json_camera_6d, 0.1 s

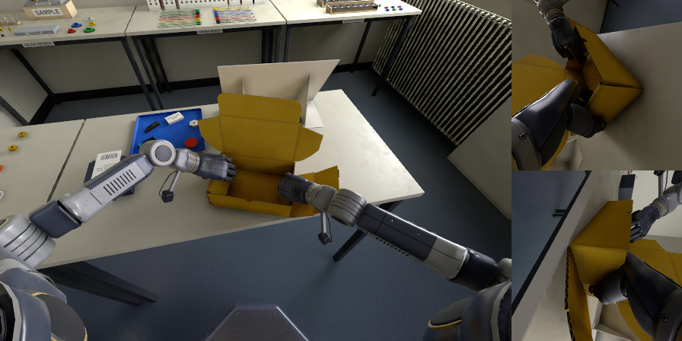R 111 50 704, 9 -19 98, -99 -9 7, 0, tips 15 35 124, 23 47 124, 7 47 125, -11 43 56, -22 42 51. L -114 20 719, 8 16 98, -99 -13 10, 31, tips 14 -25 125, 21 -73 126, 4 -69 124, -12 -66 121, -28 -67 109. Base. Head 0 52. Camera 1462, 0 -62 -79
{"right": {"position": [0.111, 0.050, 0.704], "rotation": [-0.075, 0.978, 0.194, -0.993, -0.091, 0.073], "gripper": 0.000, "thumb": [0.015, 0.035, 0.124], "index": [0.023, 0.047, 0.124], "middle": [0.007, 0.047, 0.125], "ring": [-0.011, 0.043, 0.056], "little": [-0.022, 0.042, 0.051]}, "left": {"position": [-0.114, 0.020, 0.719], "rotation": [-0.148, 0.979, -0.143, -0.986, -0.133, 0.104], "gripper": 0.031, "thumb": [0.014, -0.025, 0.125], "index": [0.021, -0.073, 0.126], "middle": [0.004, -0.069, 0.124], "ring": [-0.012, -0.066, 0.121], "little": [-0.028, -0.067, 0.109]}, "base": [0.000, 0.000, 0.000], "head": [0.002, 0.901]}

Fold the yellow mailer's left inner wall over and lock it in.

{"right": {"position": [0.112, 0.051, 0.707], "rotation": [-0.070, 0.976, 0.204, -0.994, -0.087, 0.072], "gripper": 0.000, "thumb": [0.017, 0.069, 0.108], "index": [0.016, 0.024, 0.109], "middle": [0.005, 0.039, 0.120], "ring": [-0.011, 0.043, 0.056], "little": [-0.022, 0.042, 0.051]}, "left": {"position": [-0.111, 0.028, 0.719], "rotation": [-0.159, 0.946, -0.282, -0.986, -0.135, 0.103], "gripper": 0.036, "thumb": [0.016, -0.022, 0.124], "index": [0.021, -0.075, 0.126], "middle": [0.004, -0.073, 0.124], "ring": [-0.012, -0.072, 0.121], "little": [-0.028, -0.075, 0.109]}, "base": [0.000, 0.000, 0.000], "head": [0.004, 0.898]}
